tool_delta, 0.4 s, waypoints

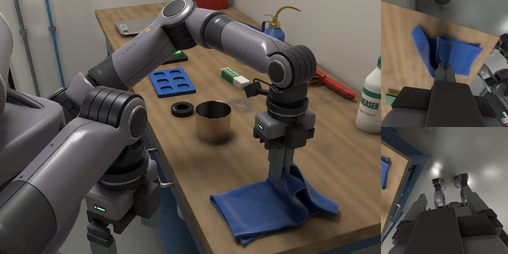R -91 451 412, 0 100 0, -45 0 -90, 94. L 158 487 621, 0 100 0, -93 1 -38, 6. Camera 1464, -1 53 85, 100 2 0

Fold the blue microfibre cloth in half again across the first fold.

R500500500 L499435521500499500501
